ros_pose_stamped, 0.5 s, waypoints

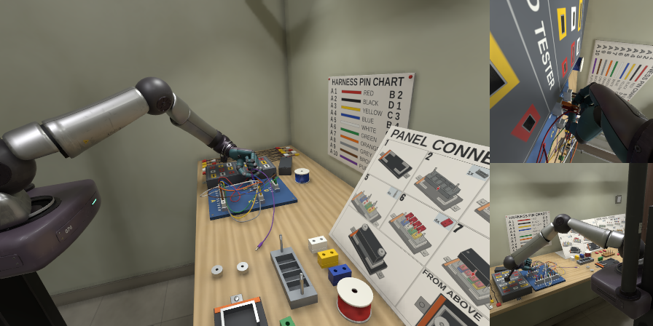R 608 265 55, 0 -82 -57, 100 0 1, 0, tips 16 40 107, 19 56 110, 6 45 63, -10 43 55, -22 42 50. Base. Camera 482 -495 405, 13 93 -35, 98 -18 -12
pose: {position: {x: 0.6079, y: 0.2652, z: 0.0552}, orientation: {x: 0.629, y: 0.626, z: -0.325, w: 0.328}}
gripper: {position: 0.0000}
thumb: {thumb_x: 0.0162, thumb_y: 0.0397, thumb_z: 0.1066}
index: {index_x: 0.0186, index_y: 0.0558, index_z: 0.1103}
middle: {middle_x: 0.0063, middle_y: 0.0452, middle_z: 0.0627}
ring: {ring_x: -0.0100, ring_y: 0.0434, ring_z: 0.0555}
little: {little_x: -0.0219, little_y: 0.0416, little_z: 0.0504}
base: {forward: 0.0000, left: 0.0000, turn_left: 0.000}

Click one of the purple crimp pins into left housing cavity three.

pose: {position: {x: 0.6113, y: 0.2641, z: 0.0538}, orientation: {x: 0.627, y: 0.628, z: -0.326, w: 0.326}}
thumb: {thumb_x: 0.0198, thumb_y: 0.0577, thumb_z: 0.0939}
index: {index_x: 0.0227, index_y: 0.0346, index_z: 0.0938}
middle: {middle_x: 0.0063, middle_y: 0.0452, middle_z: 0.0628}
ring: {ring_x: -0.0101, ring_y: 0.0437, ring_z: 0.0554}
little: {little_x: -0.0215, little_y: 0.0416, little_z: 0.0504}
base: {forward: -0.0001, left: 0.0000, turn_left: 0.000}
